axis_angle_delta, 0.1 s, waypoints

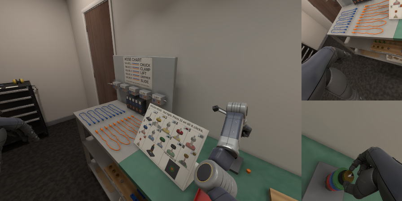R 626 -506 159, 0 0 -100, 48 -88 0, 15, tips 16 26 123, 16 67 124, 6 44 73, -10 40 65, -21 39 59. L 429 341 332, 0 0 -100, -100 0 0, 96, tips 15 12 123, 21 -106 124, 4 -106 125, -13 -107 122, -28 -104 102. Base. Camera 127 -8 594, 93 -9 -37, -9 -100 0

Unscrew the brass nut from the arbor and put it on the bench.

right position: 0.0 0.0 -0.2; rotation: 0.06 -0.21 0.98 0.1; gripper: 1.5; thumb: 0.0 -0.6 0.1; index: -0.1 0.5 0.1; middle: 0.0 0.0 0.1; ring: -0.1 0.0 0.1; little: 0.0 0.0 0.1
left position: 0.0 -0.1 0.0; rotation: 0.22 -0.98 0.02 0.1
base: 0.0 0.0 0.0
